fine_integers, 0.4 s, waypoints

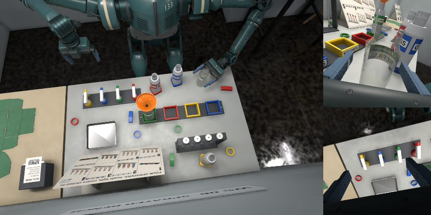R 287 -346 291, 0 0 -100, 0 100 0, 110. L 340 217 75, 44 -89 -14, -90 -44 1, 92. Base. Camera 826 -50 1021, -34 3 -94, 13 99 -1
28711,-34607,29051,7,-31413,-3,11000,33988,21689,7513,16644,-10307,14401,9235,0,0,0

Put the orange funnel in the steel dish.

28697,-34594,38177,3,-31420,3,11000,33958,21656,16657,16646,-10324,14402,9235,-20,0,0
